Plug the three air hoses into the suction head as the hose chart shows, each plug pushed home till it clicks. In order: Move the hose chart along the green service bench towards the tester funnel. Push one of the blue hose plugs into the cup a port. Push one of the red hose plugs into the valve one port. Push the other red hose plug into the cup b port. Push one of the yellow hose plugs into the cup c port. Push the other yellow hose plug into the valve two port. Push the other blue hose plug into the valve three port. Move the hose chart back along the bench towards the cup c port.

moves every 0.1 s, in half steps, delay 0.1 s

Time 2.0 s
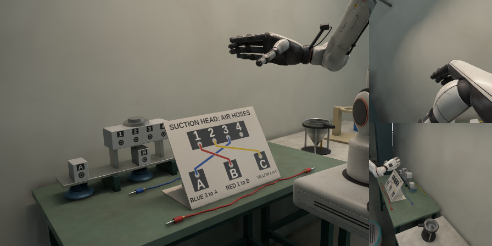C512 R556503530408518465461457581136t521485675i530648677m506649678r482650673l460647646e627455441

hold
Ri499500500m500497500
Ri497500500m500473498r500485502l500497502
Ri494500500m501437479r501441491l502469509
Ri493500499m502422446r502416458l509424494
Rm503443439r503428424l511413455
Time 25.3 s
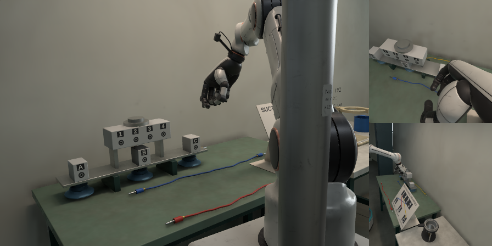C512 R524552539479586453451533581015t525541655i524593656m509561605r486557594l469556584e556483443

B486554500
B487549500
B488542500
B490536500
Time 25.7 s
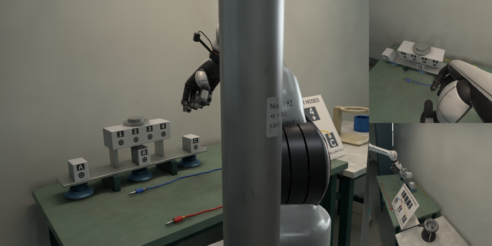C512 R506552522480586453451533581015t525541655i524593656m509561605r486557594l469556584e539483426

B492530500
B494522500
B496515500
B498508500
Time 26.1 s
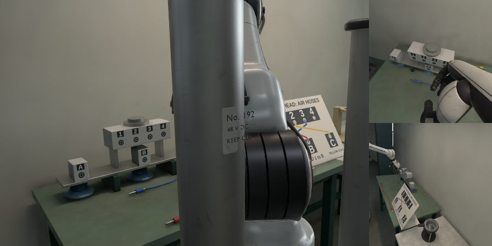C512 R498552514480586453451533581015t525541655i524593656m509561605r486557594l469556584e529483416

hold
hold
hold
hold
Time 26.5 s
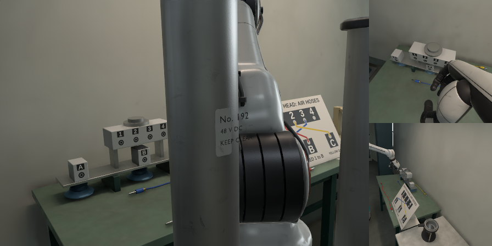C512 R497552513479586453451533581015t525541655i524593656m509561605r486557594l469556584e527483415

R498502499
R491520504504504505500
R480542512506508510500
R470562518510510515500
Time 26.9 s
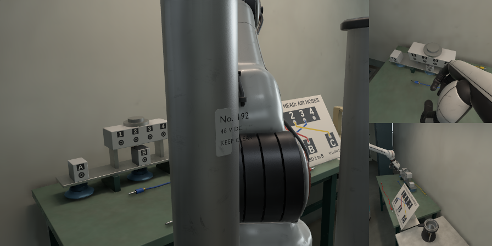C512 R495555514477586455452530582015t525541655i524593656m509561605r486557594l469556584e527483415

R463576521514514517500
R461582522515516515500
R461584522517518514500
R460584519518518512500
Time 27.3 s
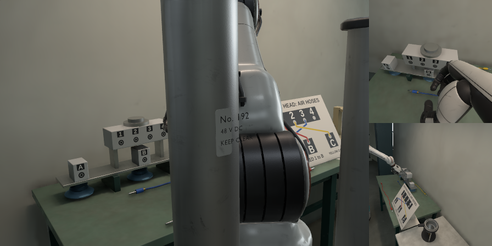C512 R487571520464586464457518588015t524541655i524593656m509561605r486557594l469556584e527484416

R459586517518518510500
R456586515517516507500
R453588511516514504500
R453586506513512500500
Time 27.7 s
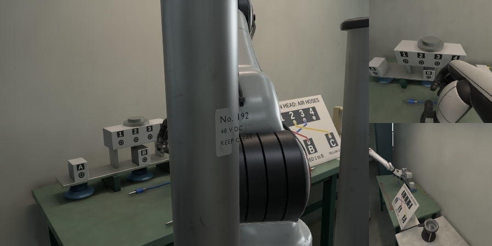C512 R477590525455587478466506594015t524541655i524593656m509561605r486557594l469556584e524486418

R453584502509510500500
R461568497507506499500
R474548493
R488524493
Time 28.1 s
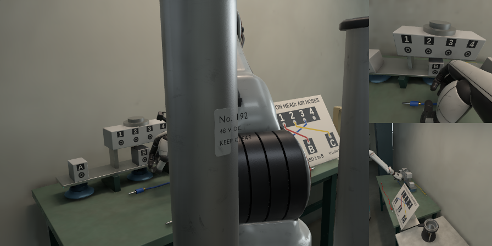C512 R468606526454588485470501595015t525541655i524593656m509561605r486557594l469556584e519491422

R496506495
hold
hold
R491508495500498500500
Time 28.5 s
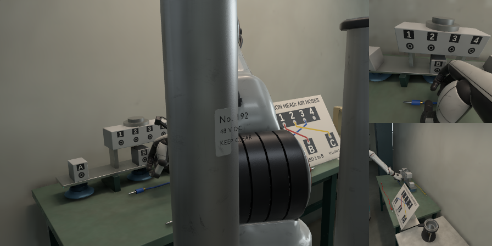C512 R467608526454588486471500596015t524541655i524593656m509561605r486557594l469556584e518492422

R484518491500496500500
R475528487499494502500
R472532485499494502500
R471538482502494501500
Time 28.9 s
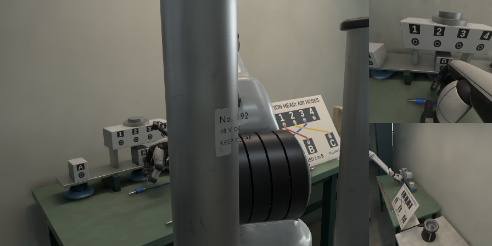C512 R463613524454587484467500595015t524541655i524593656m509561605r486557594l469556584e517495424

R475538484502496501500
R483534489500498500500
R493524496500498500500
R499512497
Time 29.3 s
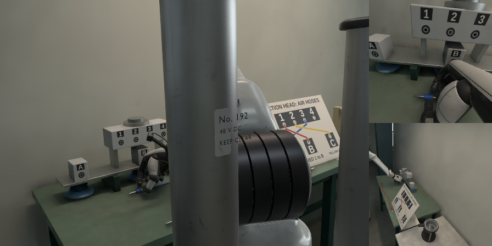C512 R458621521455587483465500594015t524541655i524593656m509561605r486557594l469556584e514499426

hold
hold
hold
R501502498
R501506498
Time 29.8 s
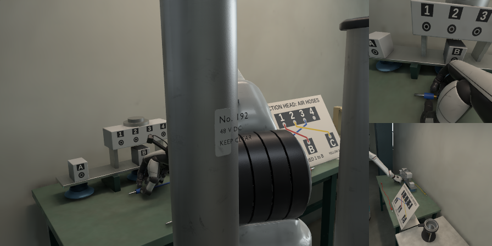C512 R458622521454587483464500593015t524541655i524593656m509561605r486557594l469556584e514500427

R501510498
R501508498
R501508498
R501498498i500500501
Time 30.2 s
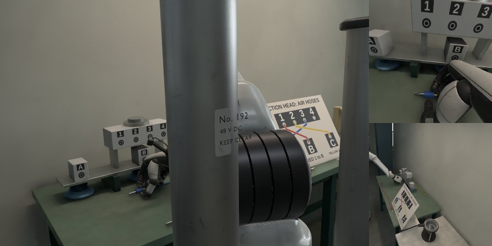C512 R458624521454587483464500593015t525541654i524593656m509561605r486557594l469556584e514501427

hold
Rt499500500
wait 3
Rt500503500i500497500
Rt500505500i500495500
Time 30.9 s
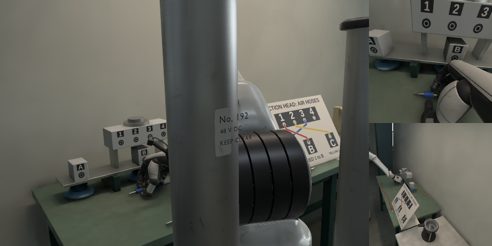C512 R458624521454587483464500593015t524541654i525592656m509561605r486557594l469556584e514501427

R501502498
Ri500495500
R501502498i500495500
R501504498t500502500i501495500
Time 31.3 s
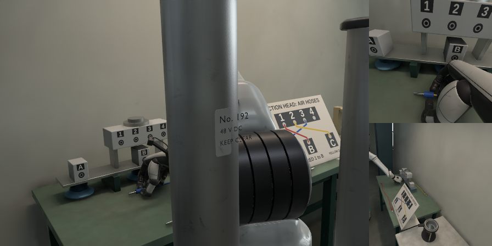C512 R458624521454587483464500593007t524546654i525587656m509561605r486557594l469556584e514501427

Rt500502500i501495500
Rt500503500i501495500
Rt499504500i500495500
Rt499499500i499500500
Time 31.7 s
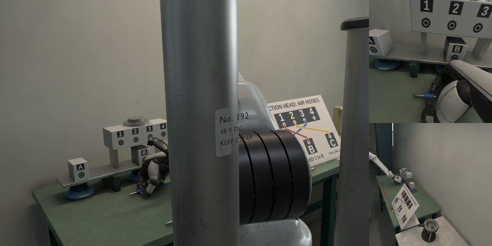C512 R458624521454587483464500593003t525547654i526582656m509561605r486557594l469556584e514501427

Rt500505498i501495497m500500498r500500498l501500498
Rt501511495i502490494m500499495r500500496l501500496
R499502497t501515494i503487493r500500496
Rm500500495r500500496l501501496
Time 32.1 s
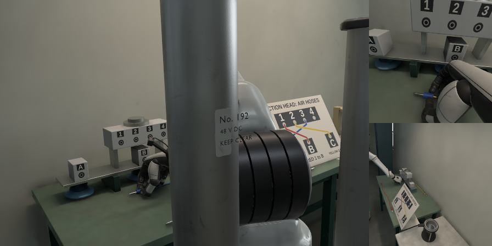C512 R458624521455587482464500593000t525549653i526579655m509561602r486557591l470556582e514501427

Rt501514495i502488495m500500495r500500496l501501496
Rr500500496
Rt501514494i501487494m500500496r500501496l500501497
R501496498t501517492i502484492m500500496r500501496l500501497
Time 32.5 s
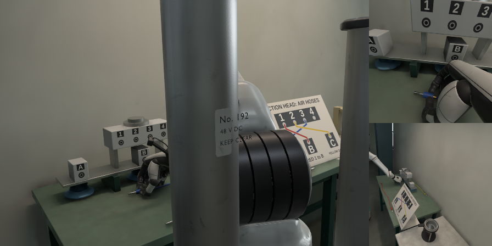C512 R458624521454587483464500593000t525550654i527579655m509561596r486557586l470557577e514501427

R501490498t502522488i504480488m500500496r499501496l500501497
R499476497t503523488i505479488m500501496r499501496l500501497
R496448498t502521490i504481490m500501497l500501497
R491428491499504502500t502517493i503485493m500501496r500501497l500501497
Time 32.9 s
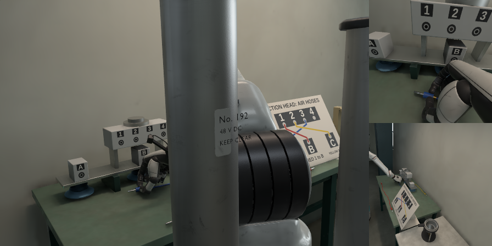C512 R458621521454587483464500593000t525550654i526579655m509562591r486558581l469559574e514500426

R472418471499508502500t501513495i502489495m500501497r500502497l500501498
R456422451497510501500t501516493i503486493m500502498r500502499
R444428440496512503500t502518491i503483491r499502500
R440432438496516503500t502521489i503481489r499502500l500500501
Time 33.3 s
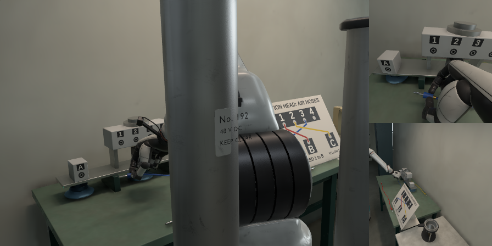C512 R451604515452586485471500596000t525550655i527579657m509563588r486560579l469560571e512487417

R440434435496518503500t503523487i503479487m500500501
R441434436498520504500t503525486i503477485
R440434434499522506500i502477485
R441436436499522506500t503527485i504476485
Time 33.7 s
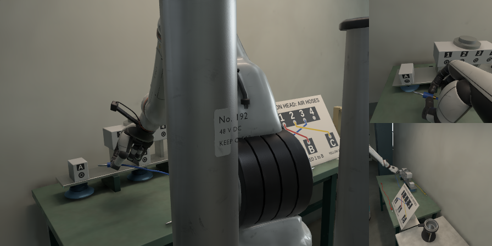C512 R438590502448585492486501599000t525550655i526579656m509564589r485561579l468560572e508473402

R440434434500522504500
R441432436500524504500
R441434436500524504500
R442436435500524504500
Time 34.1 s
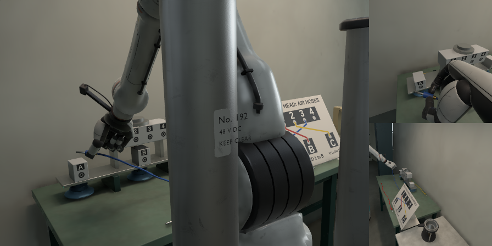C512 R426575489443582502505501600000t525550655i526579656m509564589r485561579l468560572e506464384

R442436435500528504500
R445440438500528504500
R447446439498530504500
R451456448497532501500
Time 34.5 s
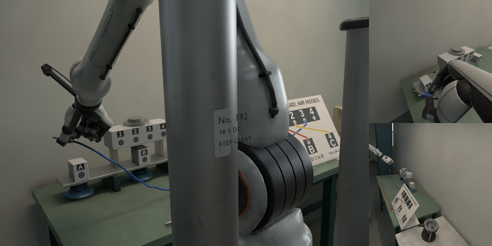C512 R413561476442580515527501596000t525550655i526579656m509564589r485561579l468560572e507459370

R465480463496534498500
R483506482493534496500
R502536501492534493500
R516560518493534492500
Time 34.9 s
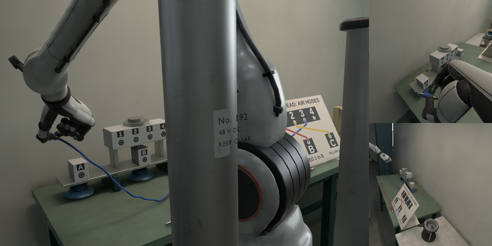C512 R408559470449581527551504586000t525550655i526579656m509564589r485561579l468560572e502459367

R529578527494532490500
R536586531494532490500
R541588534494528490500
R542588536496526491500
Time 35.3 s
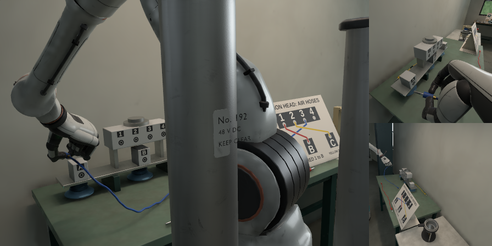C512 R415576476462586534571503571000t525550655i526579656m509564589r485561579l468560572e490466375

R541586538496524491500
R538584539495522493500
R528580549495520493500
R514566558497516494500
